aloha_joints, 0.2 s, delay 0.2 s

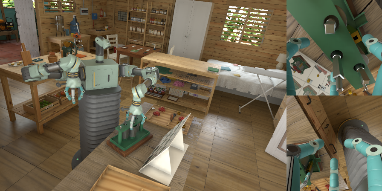R joints 115 54 -83 110 -121 142 23, 409 -285 328, 0 0 -100, -96 29 0, 46, tips 0 -31 147, 27 16 147, -27 15 146. L joints 105 15 -108 76 -99 95 -135, 565 65 165, -3 -2 -100, -95 -30 3, 107, tips 0 67 147, 50 -31 146, -51 -29 146. Torso joints 426. Base. Camera 1519 -487 910, -76 48 -43, 49 87 10
[1.837, 0.270, -1.892, 1.325, -1.727, 1.666, -2.362, 0.75, 0.000, 0.067, 0.147, 0.050, -0.031, 0.146, -0.051, -0.029, 0.146, 2.012, 0.945, -1.451, 1.921, -2.114, 2.470, 0.394, 0.32, 0.000, -0.031, 0.147, 0.027, 0.016, 0.147, -0.027, 0.015, 0.146, 0.426, 0.000, 0.000, 0.000]

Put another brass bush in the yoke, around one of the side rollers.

[1.847, 0.270, -1.892, 1.323, -1.723, 1.676, -2.369, 0.70, 0.000, 0.058, 0.147, 0.051, -0.030, 0.146, -0.051, -0.029, 0.146, 2.013, 0.945, -1.451, 1.921, -2.114, 2.470, 0.394, 0.32, 0.000, -0.031, 0.147, 0.027, 0.016, 0.147, -0.027, 0.016, 0.146, 0.426, 0.000, 0.000, 0.000]
